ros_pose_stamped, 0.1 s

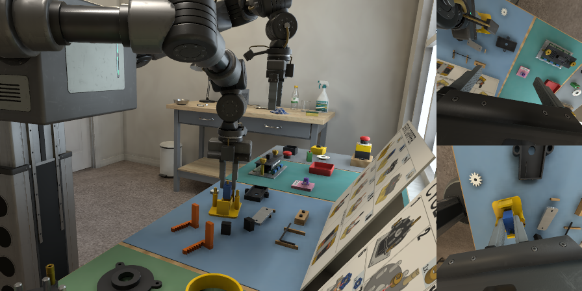R 450 105 69, 0 0 -100, 99 11 0, 19. L 540 249 279, 0 0 -100, 0 100 0, 110. Base. Camera 654 -676 361, -28 93 -23, 95 30 4
right_pose: {position: {x: 0.4502, y: 0.1052, z: 0.0688}, orientation: {x: -0.667, y: -0.745, z: -0.001, w: 0.000}}
right_gripper: {position: 0.0191}
left_pose: {position: {x: 0.5402, y: 0.2488, z: 0.2790}, orientation: {x: 0.000, y: -1.000, z: 0.000, w: 0.000}}
left_gripper: {position: 0.1100}
base: {forward: 0.0000, left: 0.0000, turn_left: 0.000}

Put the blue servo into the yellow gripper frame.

right_pose: {position: {x: 0.4485, y: 0.1059, z: 0.0655}, orientation: {x: -0.667, y: -0.745, z: -0.001, w: 0.000}}
right_gripper: {position: 0.0001}
base: {forward: 0.0001, left: 0.0000, turn_left: 0.000}
